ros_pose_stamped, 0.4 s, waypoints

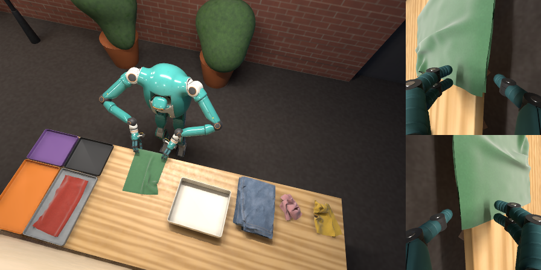R 448 -110 811, 63 35 -70, 74 0 67, 66, tips 0 -42 145, 12 41 147, -12 41 147. L 448 114 811, 63 -33 -70, -74 0 -67, 65, tips 0 42 146, 12 -41 147, -12 -41 146. Base. Camera 1099 491 2483, -48 -7 -87, -23 97 5
right_pose: {position: {x: 0.4481, y: -0.1097, z: 0.8112}, orientation: {x: 0.606, y: 0.695, z: 0.366, w: 0.132}}
right_gripper: {position: 0.0658}
right_thumb: {thumb_x: 0.0000, thumb_y: -0.0423, thumb_z: 0.1454}
right_index: {index_x: 0.0115, index_y: 0.0406, index_z: 0.1465}
right_middle: {middle_x: -0.0115, middle_y: 0.0406, middle_z: 0.1468}
left_pose: {position: {x: 0.4484, y: 0.1137, z: 0.8109}, orientation: {x: -0.608, y: 0.693, z: -0.362, w: 0.137}}
left_gripper: {position: 0.0653}
left_thumb: {thumb_x: 0.0000, thumb_y: 0.0417, thumb_z: 0.1458}
left_index: {index_x: 0.0115, index_y: -0.0407, index_z: 0.1469}
left_middle: {middle_x: -0.0115, middle_y: -0.0407, middle_z: 0.1463}
base: {forward: 0.0000, left: 0.0000, turn_left: 0.000}

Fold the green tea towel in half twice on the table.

right_pose: {position: {x: 0.4674, y: -0.1097, z: 0.8102}, orientation: {x: 0.605, y: 0.694, z: 0.367, w: 0.133}}
right_gripper: {position: 0.0661}
right_thumb: {thumb_x: 0.0000, thumb_y: -0.0425, thumb_z: 0.1458}
right_index: {index_x: 0.0115, index_y: 0.0413, index_z: 0.1460}
right_middle: {middle_x: -0.0115, middle_y: 0.0415, middle_z: 0.1465}
left_pose: {position: {x: 0.4684, y: 0.1143, z: 0.8091}, orientation: {x: -0.608, y: 0.693, z: -0.363, w: 0.138}}
left_thumb: {thumb_x: 0.0000, thumb_y: 0.0419, thumb_z: 0.1458}
left_index: {index_x: 0.0115, index_y: -0.0406, index_z: 0.1469}
base: {forward: 0.0002, left: 0.0000, turn_left: 0.000}
